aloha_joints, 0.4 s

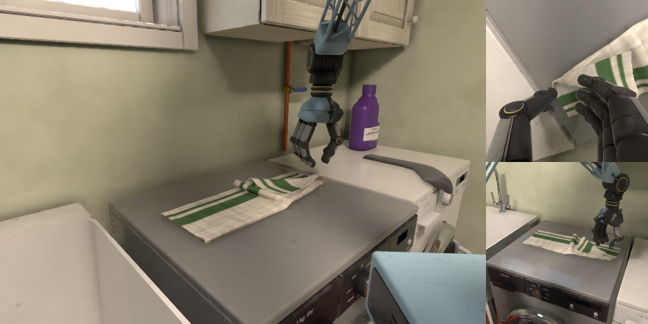R joints -28 35 -18 95 14 52 -101, 733 192 94, 0 1 -100, -28 96 1, 34, tips 0 -30 176, 30 27 178, 0 27 178, -30 27 178. Torso joints 449. Camera -134 364 326, 96 5 -28, 5 -100 0
[-0.497, 0.614, -0.309, 1.661, 0.236, 0.902, -1.761, 0.22, 0.000, -0.030, 0.176, 0.030, 0.027, 0.178, 0.000, 0.027, 0.178, -0.030, 0.027, 0.178, 0.449]

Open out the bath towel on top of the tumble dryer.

[-0.670, 0.604, -0.448, 1.719, 0.326, 0.891, -1.239, 0.22, 0.000, -0.030, 0.176, 0.030, 0.027, 0.178, 0.000, 0.028, 0.178, -0.030, 0.028, 0.178, 0.449]
